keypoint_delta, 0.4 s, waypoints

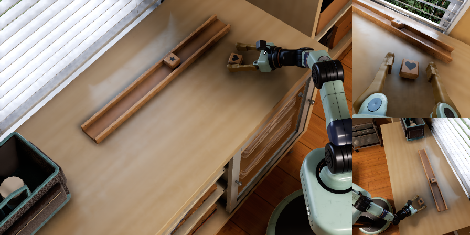R 117 1481 1163, -88 36 32, 34 0 94, 76. Camera 1510, -4 84 54, 100 5 0

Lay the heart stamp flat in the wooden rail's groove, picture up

R500507500500500500500500500
